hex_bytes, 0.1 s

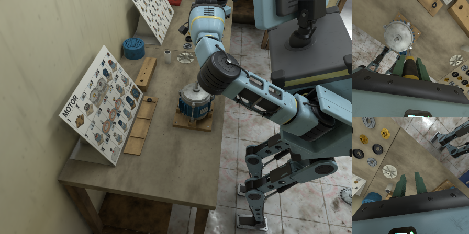R 199 694 1213, 0 100 0, 64 0 -77, 24. L 98 643 914, -3 100 -2, -26 1 97, 29. Base. Camera 927, 0 74 67, 100 -1 0

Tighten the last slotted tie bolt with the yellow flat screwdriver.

800800800800800800C897FD80380D7E67FEA01FFF800800800
